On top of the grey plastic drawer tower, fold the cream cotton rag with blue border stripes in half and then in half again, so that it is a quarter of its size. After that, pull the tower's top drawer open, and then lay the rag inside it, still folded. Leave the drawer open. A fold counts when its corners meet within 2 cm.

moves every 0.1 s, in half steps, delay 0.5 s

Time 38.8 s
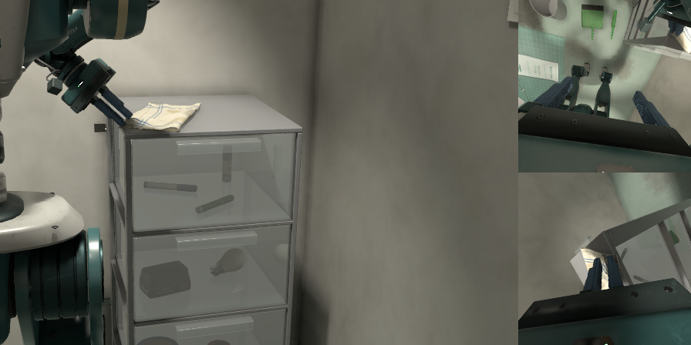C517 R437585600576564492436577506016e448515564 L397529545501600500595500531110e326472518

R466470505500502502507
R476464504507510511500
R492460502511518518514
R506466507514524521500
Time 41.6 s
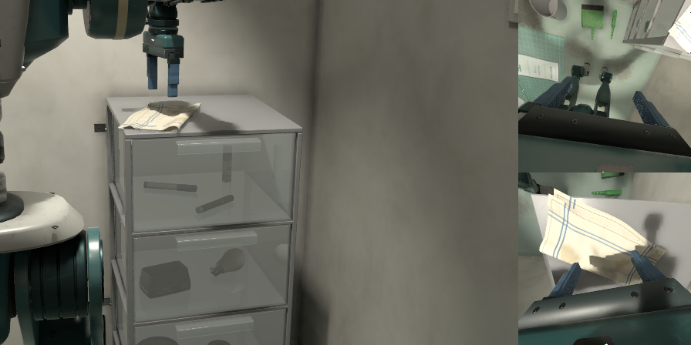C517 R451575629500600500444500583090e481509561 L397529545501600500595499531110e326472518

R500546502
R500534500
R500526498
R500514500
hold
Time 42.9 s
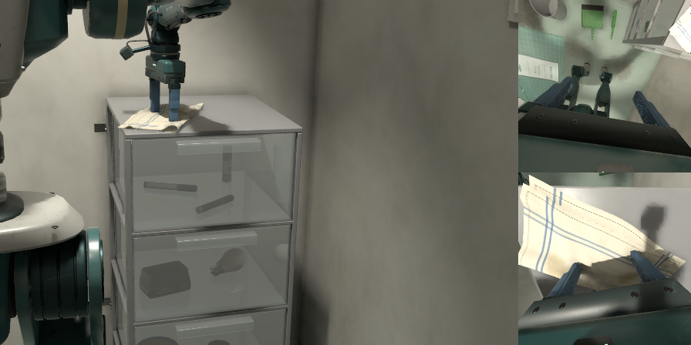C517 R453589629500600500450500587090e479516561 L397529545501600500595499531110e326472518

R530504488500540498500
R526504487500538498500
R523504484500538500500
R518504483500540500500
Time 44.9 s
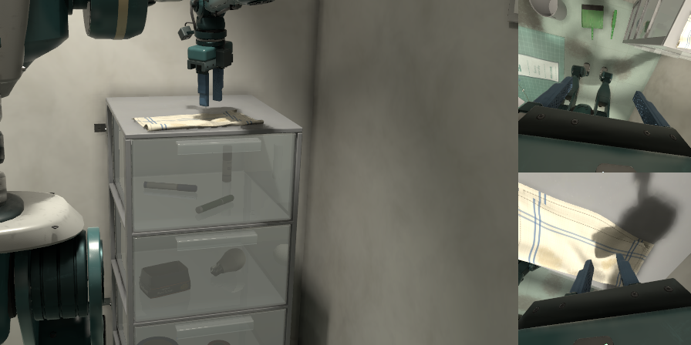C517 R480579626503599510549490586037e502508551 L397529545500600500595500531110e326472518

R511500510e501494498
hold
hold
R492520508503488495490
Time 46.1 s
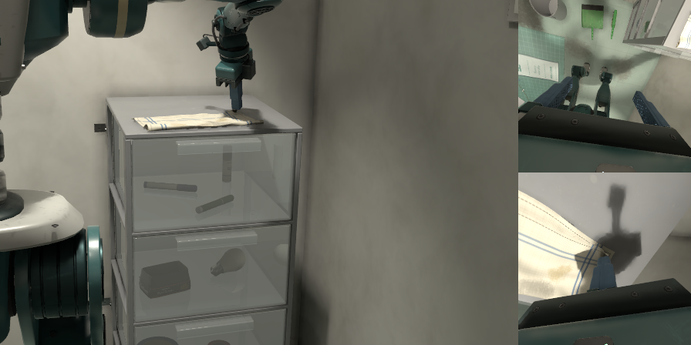C517 R493585642507594534533465588000e502512551 L397529545500600500595500531110e326472518

R499510504
R500510500
R500502500
R500488500
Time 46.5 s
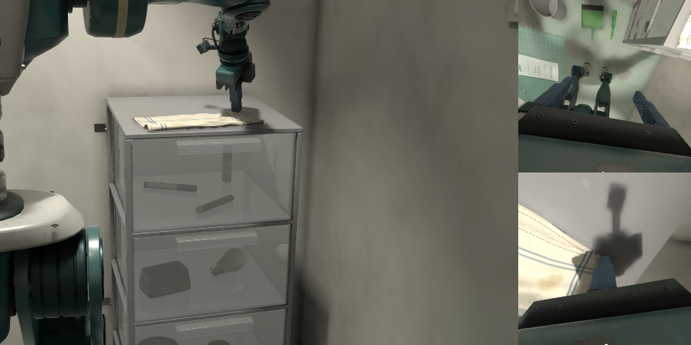C517 R492587646507593535532464588000e496515554 L397529545500600500595500531110e326472518

R500472500498502500514
R504462493497510505507
R505464486494518510509
R508478482491526515500
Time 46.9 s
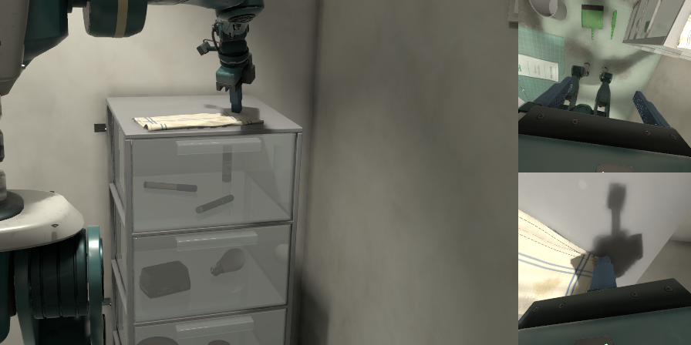C517 R492588647507593536532464587000e493516555 L397529545501600500595499531110e326472518

R508490482490530517508
R509496479490530517500
R509496477490530517505
R509496479492530517500
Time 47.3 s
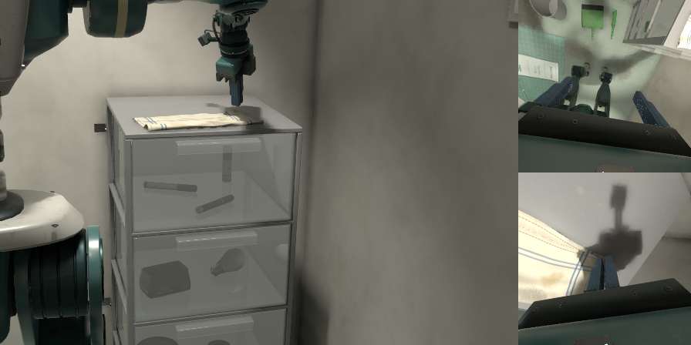C517 R493582646507594534538466586004e495513555 L397529545501600500595499531110e326472518

R509496479492530517505
R509498479490530517500
R509498479490530517505
R509496479490530517500
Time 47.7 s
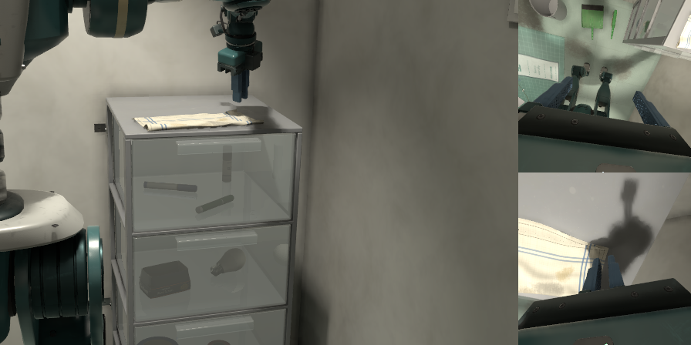C517 R495580642502597526559478578018e497512554 L397529545501600500595499531110e326472518

R509496477490530517504
R509496479492530517500
R507496480491528515500
R503498489494518510500
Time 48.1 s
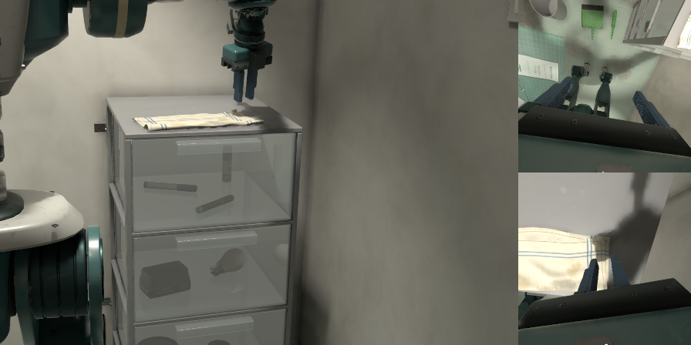C517 R497579637495598520577491563028e499511553 L397529545501600500595499531110e326472518

hold
R500500500
hold
R500502500
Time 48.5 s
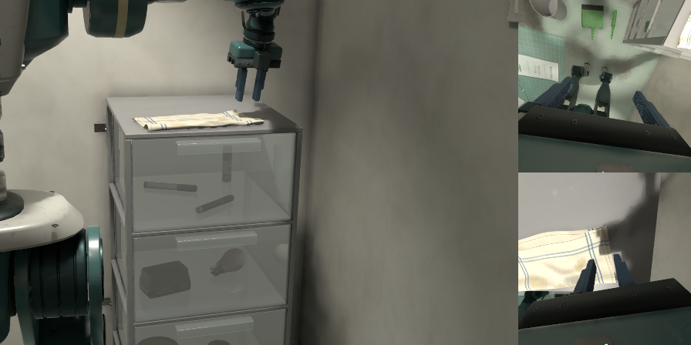C517 R499578633486598515590506544033e502512551 L397529545501600500595500531110e326472518

R501522506507498502500
R504540509511498503500
R506542507509498504500
R501534506
R499526502502500501500
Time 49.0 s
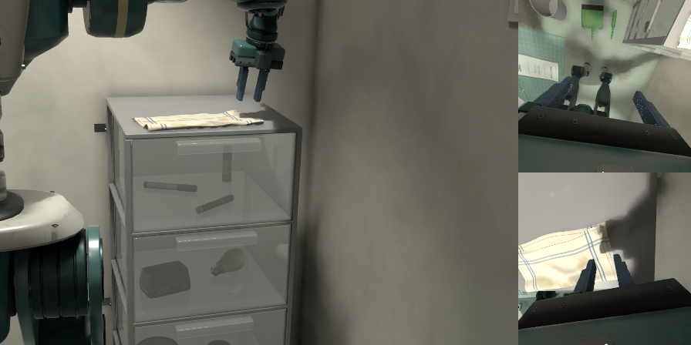C517 R499578632484598514592509539033e503512550 L397529545501600500595500531110e326472518

R500520500
R502512500
hold
hold
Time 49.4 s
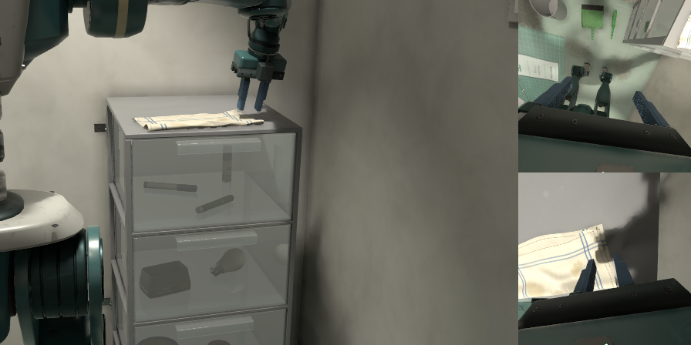C517 R500583633483597519591508541033e504515549 L397529545500600500595500531110e326472518

R498506499
R495506497500500500492
R491506496
R488506495498498500487
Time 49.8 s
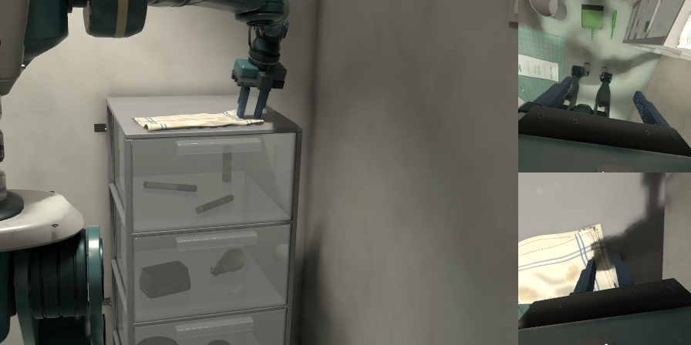C517 R499588633481596520591509541032e503517550 L397529545501600500595499531110e326472518

R484506496
R486504495499500502491
R486504495499500502500
R493504496
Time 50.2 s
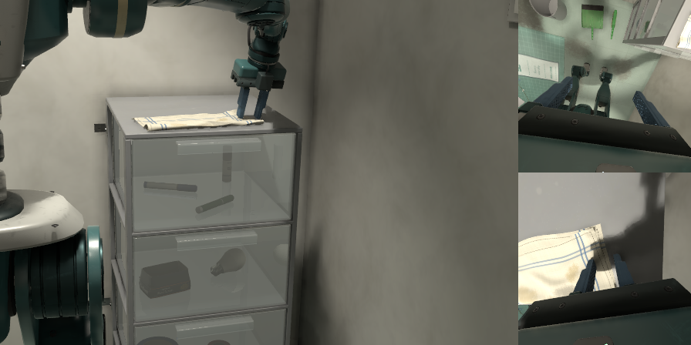C517 R500588633482596521591508541030e503517549 L397529545501600500595499531110e326472518

hold
hold
R500504498500500500495
hold
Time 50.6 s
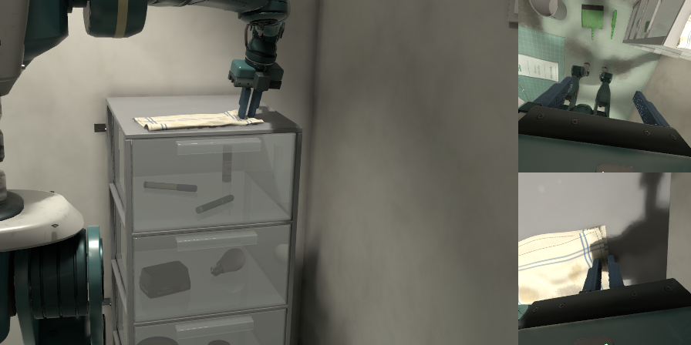C517 R497588632482596521591508541009e504516548 L397529545501600500595499531110e326472518

hold
hold
R500504500497500497500
R495492497494500485500
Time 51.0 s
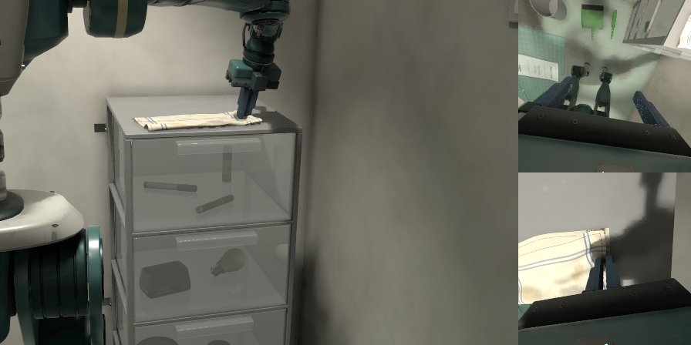C517 R496588632481596520591509541007e505516548 L397529545501600500595499531110e326472518

R488478493493502471500
R483466492493502465500
R483462492493502465500e486462516
R482464492493502465500
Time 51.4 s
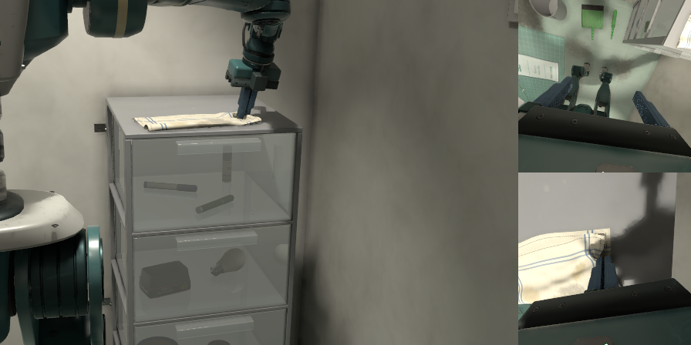C517 R496588632481596521591509541002e505516548 L397529545501600500595499531110e326472518

R480464493495502464500
R475462490499502463500
R470460487503502464500
R467458484510502465500
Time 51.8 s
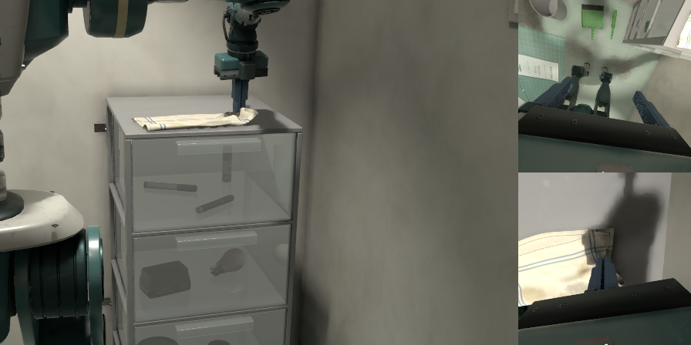C517 R494583631502599516591492540002e504512549 L397529545500600500595500531110e326472518

R463460483512502466500
R458464482512500468500
R456470480514500467500
R453480479514500467500
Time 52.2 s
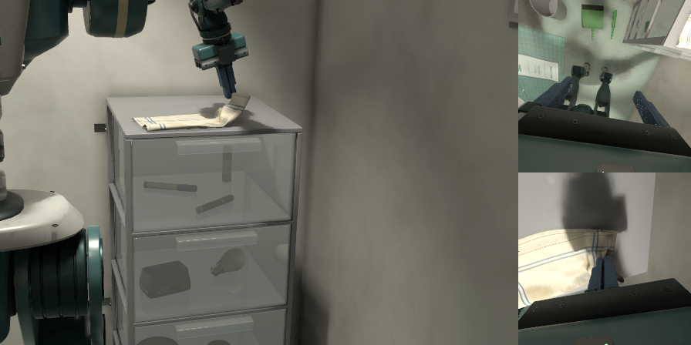C517 R489575629528595515586468539002e500505552 L397529545500600500595500531110e326472518

R451488477514500467500
R448496476514502467500
R444504475512502468500
R442516474511500470500e428510527
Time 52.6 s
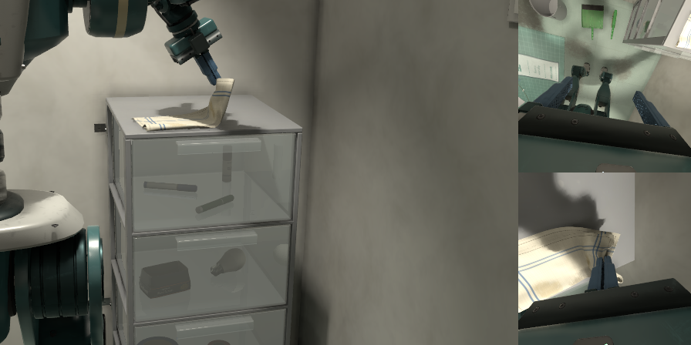C517 R480566625551583523576444534002e497500554 L397529545500600500595500531110e326472518

R442524474510500475500
R444532475509500479500
R448534476506500484500
R469522485504500491500
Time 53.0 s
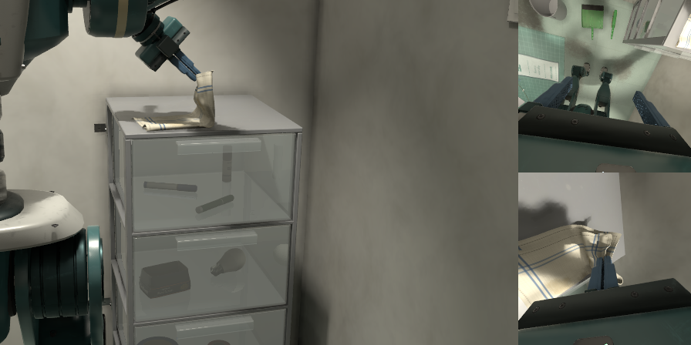C517 R470564620569565532560424526002e488499558 L397529545500600500595500531110e326472518

R490508494
R500502500
hold
hold
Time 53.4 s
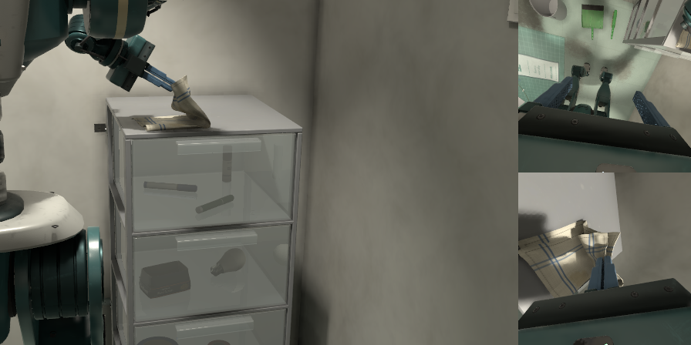C517 R457570614579549536545413520002e473503563 L397529545500600500595500531110e326472518

hold
hold
hold
hold
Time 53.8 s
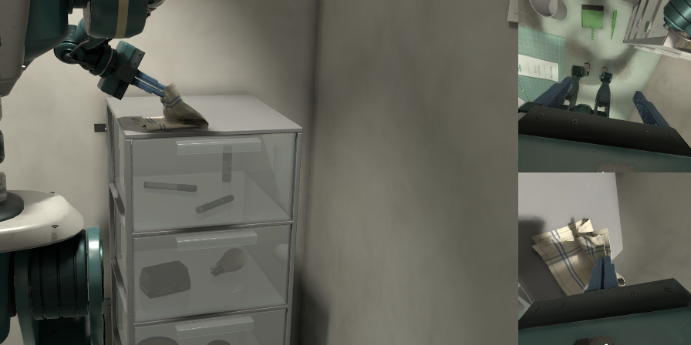C517 R455572613580547537543412519002e468506564 L397529545500600500595500531110e326472518

hold
hold
R488506495500500494500
R475514490501500487500
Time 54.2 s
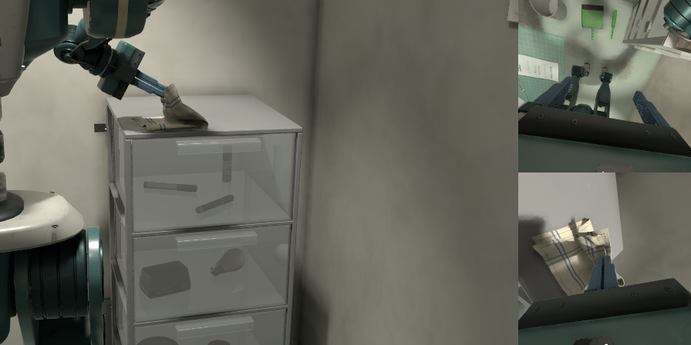C517 R455572613580547537543412519002e468506564 L397529545500600500595500531110e326472518

R470522489502500485500
R475524490505500486500
R479528489506500490500
R481530490504500493500
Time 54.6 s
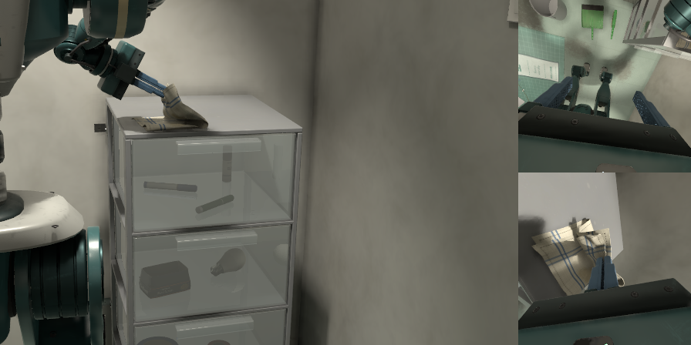C517 R455572613580547537543412519002e468506564 L397529545500600500595500531110e326472518

R482532492
R484532494499498496500
R491520496500498498500
hold
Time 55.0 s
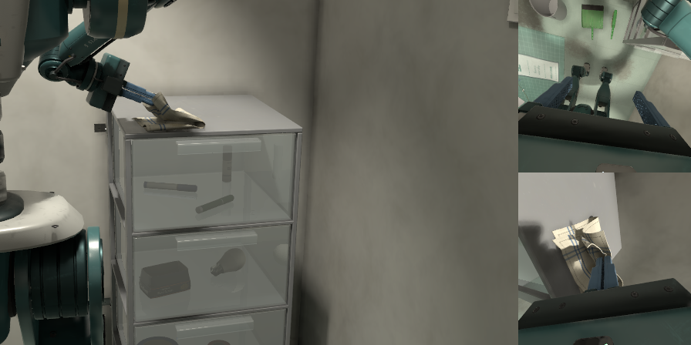C517 R449576610585537538534407517002e459511565 L397529545500600500595500531110e326472518

R500500500
hold
hold
R500504500
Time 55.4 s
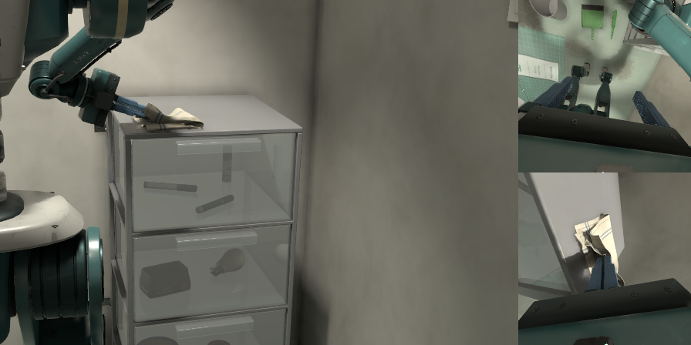C517 R445583609586534539530406516002e453517564 L397529545500600500595500531110e326472518

R500506500500502500514
R500502500500500500510
R500494500500500500510
R502492501
R500494500
R491492496
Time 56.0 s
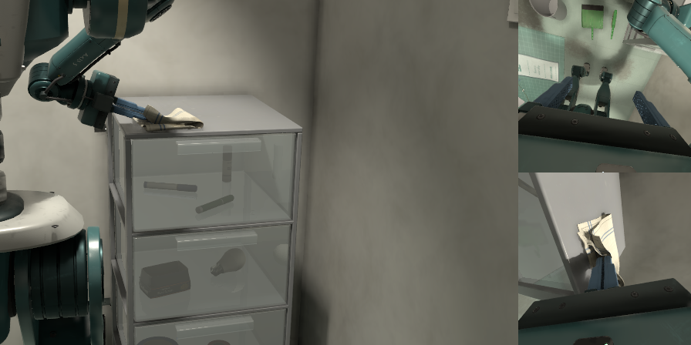C517 R445583609585534539531406516002e452518564 L397529545500600500595500531110e326472518

R477490489
R465486484
R463482483499500502504
R475478490495500512500
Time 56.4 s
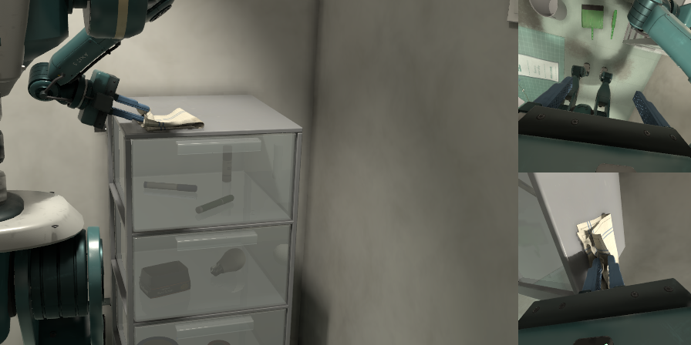C517 R445583609586534539531406516013e453518564 L397529545500600500595499531110e326472518

R491474496489500523504
R500472502487500530500
R502474501485498531500
R504478501485498531500
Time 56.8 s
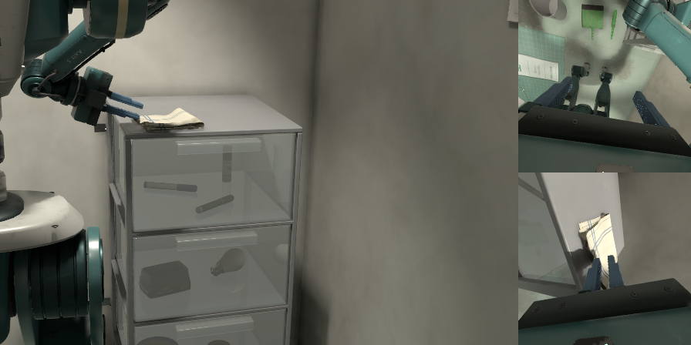C517 R441581607586534539531406516013e450517564 L397529545500600500595500531110e326472518

R505482503487500530505
R507484504487500530500
R509488502487498528503
R509488502485498531500
